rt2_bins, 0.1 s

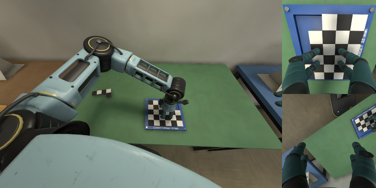R 373 -364 323, 0 1 -100, 22 97 1, 112, tips 19 -66 131, 19 66 131, -19 66 131, -19 -66 131. L 373 -26 37, 0 0 -100, -95 -32 0, 44, tips 19 30 131, 19 -30 131, -19 -33 131, -19 31 131. Base. Head 21 56. Camera 119 23 551, 52 20 -83, 35 -94 0

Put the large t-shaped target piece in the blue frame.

0 128 128 128 128 128 128 0 128 128 128 128 128 128 128 128 128 128 128 128 128 128 132 128 128 128 152 128 129 128 128 128 128 128 128 128 128 128 128 128 128 128 128 128
